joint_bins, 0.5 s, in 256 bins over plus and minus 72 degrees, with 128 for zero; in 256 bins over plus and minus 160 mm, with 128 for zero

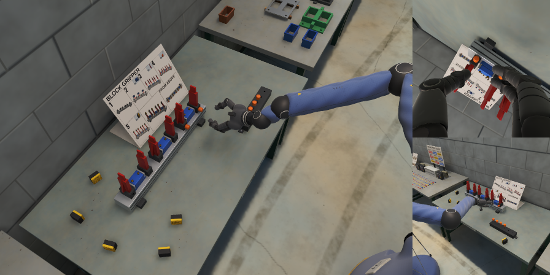R joints 86 55 -106 106 -19 -40 -14, 961 -292 161, 83 10 -54, -40 79 -47, 44, tips 0 -34 177, 15 33 179, -15 33 178. Torso joints 729. Base. Camera 299 433 1379, 41 -41 -82, -70 -71 0

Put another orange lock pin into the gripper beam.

147 125 121 112 79 158 100 74 128 128 128 128 128 128 128 128 128 128 128 128 128
